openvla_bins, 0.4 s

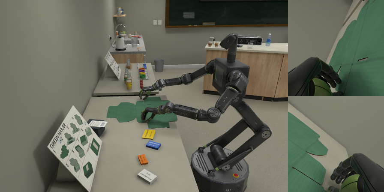R -12 19 2039, -42 85 32, -91 -37 -20, 12, tips 15 33 124, 21 60 126, 4 60 126, -12 61 122, -28 63 109. L 12 175 1660, -53 80 30, 64 60 -48, 13, tips 13 -32 125, 21 -60 126, 4 -60 126, -12 -61 122, -28 -63 109. Base. Camera 1610, -1 -93 -38

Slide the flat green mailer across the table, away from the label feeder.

171 127 131 128 128 128 38 128 128 128 128 128 128 128 128 128 128 128 128 128 128 128 171 128 132 128 128 128 36 129 127 127 128 128 128 128 128 128 128 128 128 128 128 128 128 128 128
